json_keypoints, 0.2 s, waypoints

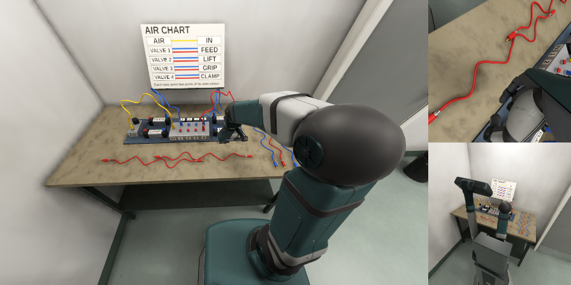R 501 76 939, 34 -53 -78, 10 84 -53, 13, tips 17 27 106, 17 67 108, 6 44 75. Base. Head 0 49. Camera 18 173 1473, 66 0 -75, -1 -100 0
{"arm": {"points": [460.3, 139.5, 1032.2, 499.0, 61.6, 947.9, 502.3, 89.6, 930.1], "thumb": [17.3, 27.0, 105.9], "index": [17.5, 67.3, 107.5], "middle": [6.2, 43.5, 74.6]}, "base": [0.0, 0.0, 0.000], "head": [-0.007, 0.849]}

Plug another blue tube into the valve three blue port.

{"arm": {"points": [465.1, 37.3, 1025.3, 472.3, -47.6, 939.1, 467.5, -20.8, 918.9], "thumb": [17.3, 26.8, 105.9], "middle": [6.2, 43.9, 74.8]}, "base": [0.0, 0.0, 0.001], "head": [-0.008, 0.849]}
